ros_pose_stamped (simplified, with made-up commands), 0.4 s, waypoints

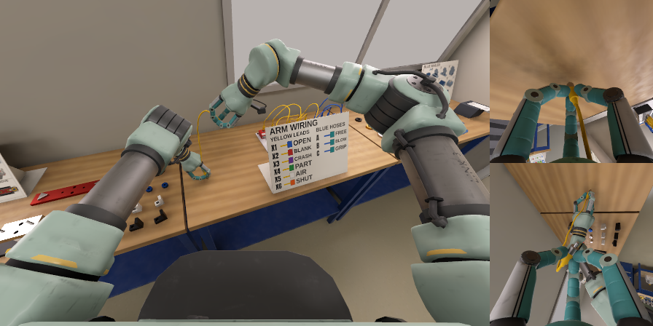R 590 88 350, 23 60 -77, -93 37 0, 7, tips 0 -15 145, 6 8 142, -6 8 142. L 613 191 34, 7 -40 -91, 98 18 0, 7, tips 0 14 144, 9 -5 143, -9 -6 143. Base. Head 0 46. Camera 109 0 643, 69 0 -72, 0 -100 0
right_pose: {position: {x: 0.5904, y: 0.0877, z: 0.3498}, orientation: {x: -0.527, y: 0.778, z: 0.194, w: 0.282}}
right_gripper: {position: 0.0070}
right_thumb: {thumb_x: 0.0000, thumb_y: -0.0145, thumb_z: 0.1455}
right_index: {index_x: 0.0056, index_y: 0.0082, index_z: 0.1423}
right_middle: {middle_x: -0.0056, middle_y: 0.0083, middle_z: 0.1422}
left_pose: {position: {x: 0.6126, y: 0.1908, z: 0.0338}, orientation: {x: 0.626, y: 0.751, z: -0.136, w: 0.160}}
left_gripper: {position: 0.0071}
left_thumb: {thumb_x: 0.0000, thumb_y: 0.0136, thumb_z: 0.1438}
left_index: {index_x: 0.0086, index_y: -0.0054, index_z: 0.1427}
left_middle: {middle_x: -0.0091, middle_y: -0.0060, middle_z: 0.1427}
base: {forward: 0.0000, left: 0.0000, turn_left: 0.000}
head: {pan: 0.001, tilt: 0.800}

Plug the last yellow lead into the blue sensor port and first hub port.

right_pose: {position: {x: 0.5777, y: 0.0949, z: 0.2996}, orientation: {x: -0.527, y: 0.778, z: 0.194, w: 0.282}}
right_gripper: {position: 0.0062}
right_thumb: {thumb_x: 0.0000, thumb_y: 0.0076, thumb_z: 0.1326}
right_index: {index_x: -0.0111, index_y: -0.0070, index_z: 0.1273}
right_middle: {middle_x: 0.0105, middle_y: -0.0060, middle_z: 0.1288}
left_pose: {position: {x: 0.5935, y: 0.2202, z: 0.0792}, orientation: {x: 0.624, y: 0.761, z: -0.110, w: 0.140}}
left_gripper: {position: 0.0205}
left_thumb: {thumb_x: 0.0000, thumb_y: -0.0106, thumb_z: 0.1280}
left_index: {index_x: -0.0188, index_y: 0.0111, index_z: 0.1183}
left_middle: {middle_x: 0.0180, middle_y: 0.0111, middle_z: 0.1189}
base: {forward: -0.0001, left: 0.0001, turn_left: 0.000}
